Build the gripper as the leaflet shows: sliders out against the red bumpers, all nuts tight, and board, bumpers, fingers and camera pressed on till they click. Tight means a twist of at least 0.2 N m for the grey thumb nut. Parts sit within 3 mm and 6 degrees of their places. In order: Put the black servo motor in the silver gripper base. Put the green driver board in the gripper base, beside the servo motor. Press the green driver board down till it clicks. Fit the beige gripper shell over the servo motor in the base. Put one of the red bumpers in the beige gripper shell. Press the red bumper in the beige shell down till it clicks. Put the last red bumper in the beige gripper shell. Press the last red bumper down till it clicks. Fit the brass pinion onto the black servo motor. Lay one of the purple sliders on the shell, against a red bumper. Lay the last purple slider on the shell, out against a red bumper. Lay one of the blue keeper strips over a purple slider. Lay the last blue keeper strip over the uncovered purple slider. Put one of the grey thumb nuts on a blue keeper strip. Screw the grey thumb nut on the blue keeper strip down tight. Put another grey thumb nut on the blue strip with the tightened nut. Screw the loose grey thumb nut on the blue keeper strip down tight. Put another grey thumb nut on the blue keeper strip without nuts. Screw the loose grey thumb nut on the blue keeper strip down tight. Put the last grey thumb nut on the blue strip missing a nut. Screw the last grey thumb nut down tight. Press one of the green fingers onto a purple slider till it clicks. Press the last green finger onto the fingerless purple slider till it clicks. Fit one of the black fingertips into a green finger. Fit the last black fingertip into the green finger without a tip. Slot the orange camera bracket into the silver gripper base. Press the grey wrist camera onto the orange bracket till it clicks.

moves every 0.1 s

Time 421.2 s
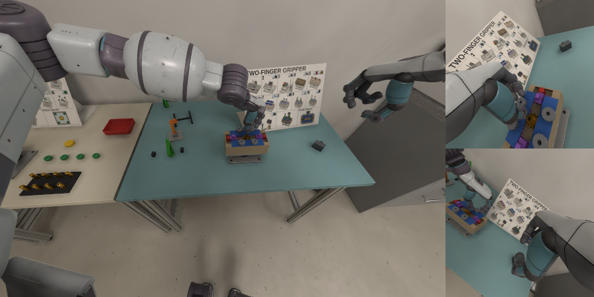C551 R595565337500600500473500596014t524534633i526582635m509554593e670532221 L530606368502600500443501418026t522465653i534419654m509419654e401523335 E511551

L502500499501450501500e540507515
Re499497498 L502502499501446501500t500501500e552503517
L502502500501443502500
L501501500501454502500e553503512
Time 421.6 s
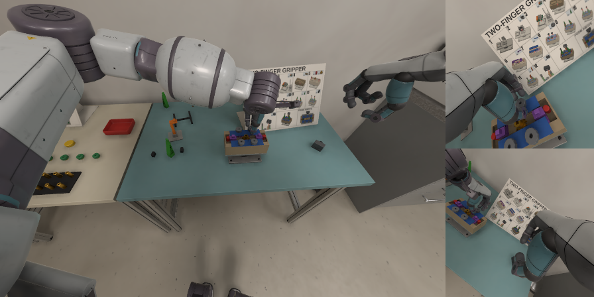C551 R595565338500600500473500596014t524534633i526582635m509554593e669531221 L530607368503600501515500401027t522466653i534418655m509418654e417526341 E511551

L501502499501475503500
hold
hold
hold
